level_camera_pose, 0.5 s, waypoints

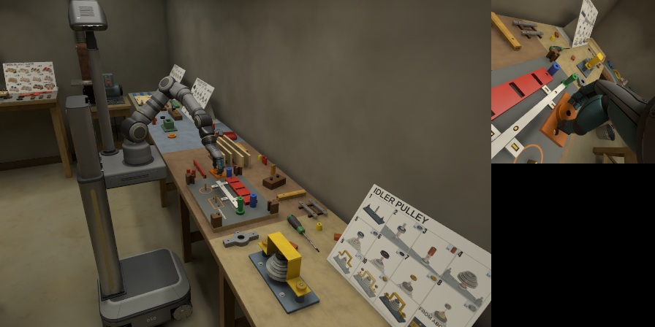R -107 618 1262, 0 100 0, 51 0 -86, 31, tips 13 14 104, 18 59 105, 3 58 105. Base. Camera 765, 1 42 91, 100 -2 0
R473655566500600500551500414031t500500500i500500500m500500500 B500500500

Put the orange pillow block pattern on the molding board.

R473664551500600499539499408018t500510499i500494499m500496498
